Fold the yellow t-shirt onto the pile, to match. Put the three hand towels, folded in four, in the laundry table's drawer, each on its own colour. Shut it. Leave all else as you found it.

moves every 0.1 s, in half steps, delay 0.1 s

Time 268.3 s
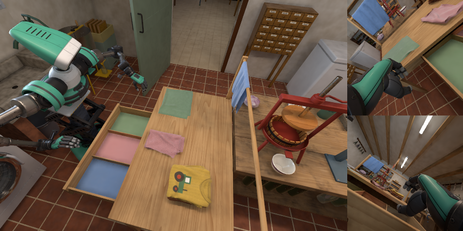C550 R365723374591541496541409499050t515514624i521579626m504580625r488579622l472582609e298650345 L444713492507600498405507530031t515476625i521431626m504430625r487430622l473428609e386683579

R588484486500494516500
R594486486500496516500
R596488485500496516500
R591490489501494517500
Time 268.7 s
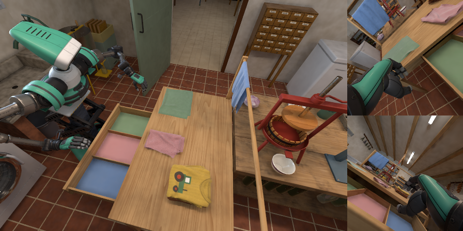C550 R382721371586552500552414500050t515514624i521579626m504580625r488579622l472582609e296644347 L444713492507600498405507530031t515476625i521431626m504430625r487430622l473428609e386683579

R587492490501496517500
R583494495499500521500
R581494502499504524500
R582494513500506526500
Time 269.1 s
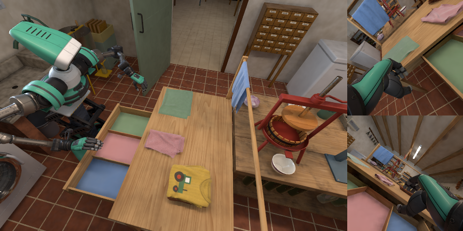C550 R400720369578562502562422502050t515514624i521579626m504580625r488579622l472582609e297646347 L444713492507600498405507530031t515476625i521431626m504430625r487430622l473428609e386683579

R583494521501508527500
R582494526500506526500
R579496529500506526500
R578496530500506526500
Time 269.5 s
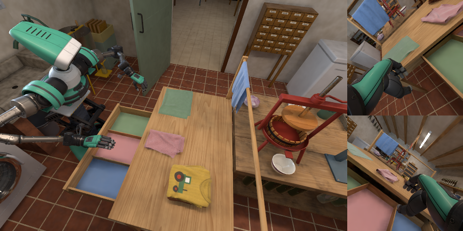C550 R416719373565576500576435498050t515514624i521579626m504580625r488579622l472582609e301654343 L444713492507600498405507530031t515476625i521431626m504430625r487430622l473428609e386683579

R575496533500506526500
R573496531499506524500
R569498529500506526500
R567498526502506524500
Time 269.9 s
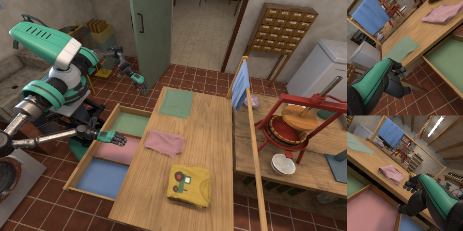C550 R431719379551586497586449495050t515514624i521579626m504580625r488579622l472582609e313673339 L444713492507600498405507530031t515476625i521431626m504430625r487430622l473428609e386683579

R563498524502504522500
R560498524501504517500
R559496522502506516500
R557494521502506516500
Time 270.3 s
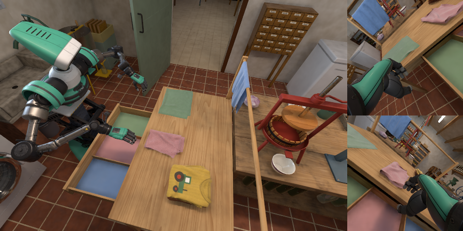C550 R444719383536593497593463491050t515514624i521579626m504580625r488579622l472582609e330692344 L444713492507600498405507530031t515476625i521431626m504430625r487430622l473428609e386683579

R556494519501506514500
R553494519501506514500
R551492518501506514500
R549492517501506514500
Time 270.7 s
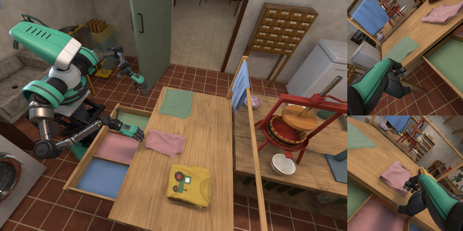C550 R454718387527596497595473487050t515514624i521579626m504580625r488579622l472582609e347699351 L444713492507600498405507530031t515476625i521431626m504430625r487430622l473428609e386683579

R547492517501506514500
R541492516502506516500
R536494513502506516500
R530494509501504514500
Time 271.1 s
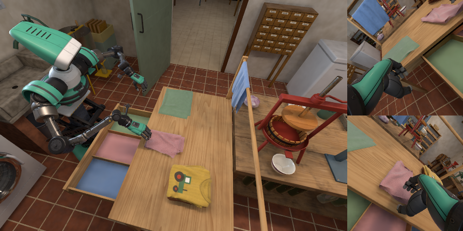C550 R464717391514599498597486483050t515514624i521579626m504580625r488579622l472582609e361698359 L444713492507600498405507530031t515476625i521431626m504430625r487430622l473428609e386683579

R526494507501504514500
R518496506502504512500
hold
hold
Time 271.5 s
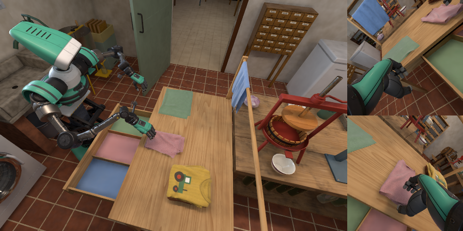C550 R469716393503600499598497479050t515514624i521579626m504580625r488579622l472582609e370696365 L444713492506600498405507530031t515476625i521431626m504430625r487430622l473428609e386683579

hold
R499498498
hold
R500504500
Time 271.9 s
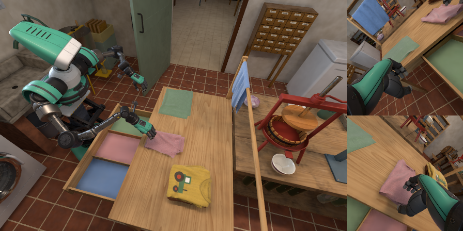C550 R469716393503600499598497479050t515514624i521579626m504580625r488579622l472582609e370695365 L444713492506600498405507530031t515476625i521431626m504430625r487430622l473428609e386683579

R500514500
R500526500
R499532498
R500534500
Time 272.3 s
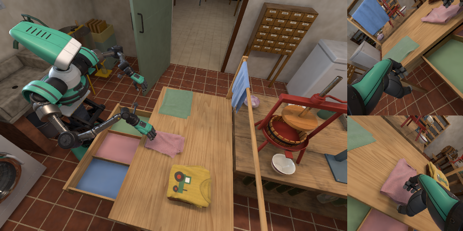C550 R469720393503600499598497479050t515514624i521579626m504580625r488579622l472582609e369697365 L444713492506600498405507530031t515476625i521431626m504430625r487430622l473428609e386683579

R500534500
R498532501
R498524501
R496516501
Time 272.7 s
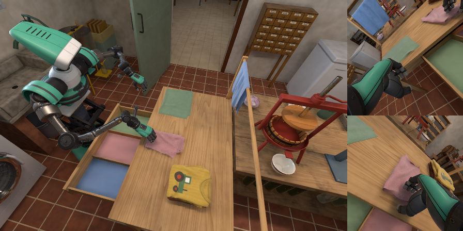C550 R469726393503600499598497479050t515514624i521579626m504580625r488579622l472582609e368699365 L444713492506600498405507530031t515476625i521431626m504430625r487430622l473428609e386683579

R494506502
R488500502500500497500
R483498504
R475502504499500496500
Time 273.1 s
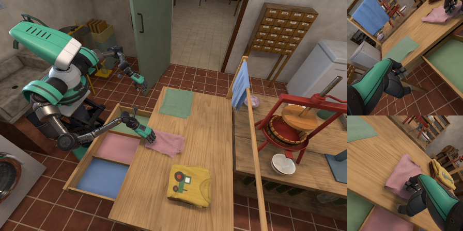C550 R468728393504600499598496479050t515514624i521579626m504580625r488579622l472582609e366701365 L444713492506600498405507530031t515476625i521431626m504430625r487430622l473428609e386683579

R473502504498500491500
R471504505497500487500
R471506505496500483500e459508474
R469508507494500477500
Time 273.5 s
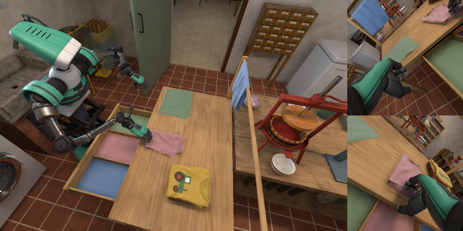C550 R463729394511599498597488479050t515514624i521579626m504580625r488579622l472582609e361703361 L444713492506600498405507530031t515476625i521431626m504430625r487430622l473428609e386683579

R469508507493500469500
R469512507494500467500
R472512507494500467500
R475512507492500468500
